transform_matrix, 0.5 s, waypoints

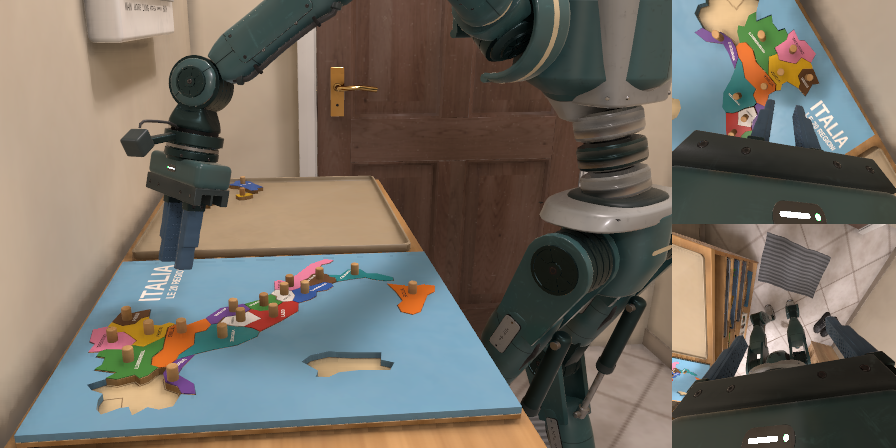R 331 -120 331, 0 0 -100, 0 -100 0, 110. L 77 762 98, -4 25 -97, 99 15 0, 27. Base. Camera -607 1014 375, 77 -55 -32, -59 -81 0
right matrix: 1.000 0.000 0.000 0.331 0.000 -1.000 0.000 -0.120 0.000 0.000 -1.000 0.331; gripper: 0.110
left matrix: -0.141 0.989 -0.038 0.077 0.956 0.146 0.253 0.762 0.255 0.000 -0.967 0.098; gripper: 0.027
base: 0.000 0.000 0.000

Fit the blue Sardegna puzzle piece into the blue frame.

left matrix: -0.666 0.739 -0.103 0.188 0.729 0.674 0.121 0.663 0.158 0.005 -0.987 0.100
